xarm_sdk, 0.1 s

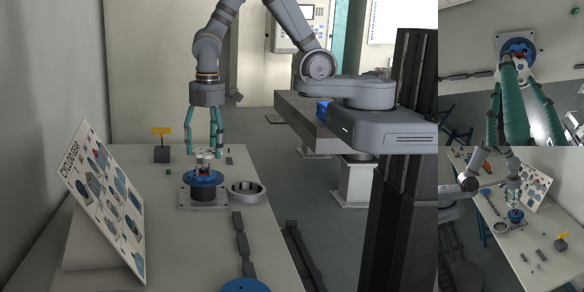R 511 -26 167, 0 0 -100, 60 -80 0, 84. Base. Camera 559 1097 532, -7 -95 -30, -100 7 2
arm.set_servo_cartesian([511.2, -26.4, 167.0, -179.8, -0.1, 37.0])
arm.set_gripper_position(557)
base.move(0.0, 0.0, 0.0)

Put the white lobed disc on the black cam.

arm.set_servo_cartesian([518.2, -49.4, 156.5, -180.1, -0.1, 37.0])
arm.set_gripper_position(517)
